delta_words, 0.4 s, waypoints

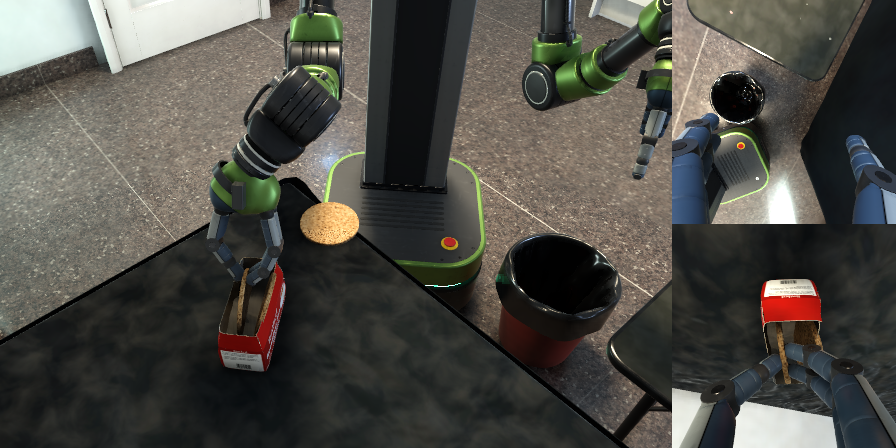R -124 605 497, -5 89 -46, 100 1 -7, 2, tips 0 -9 145, 12 9 146, -12 10 145. L 514 602 756, 4 99 -14, -50 -10 -86, 126, tips 0 75 145, 12 -74 147, -12 -74 147. Camera 704, 0 72 70, 100 0 0

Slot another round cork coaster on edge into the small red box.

R right 1 down 2 tipaway 0 open 5t500497500i500502500m500503500 L right 0
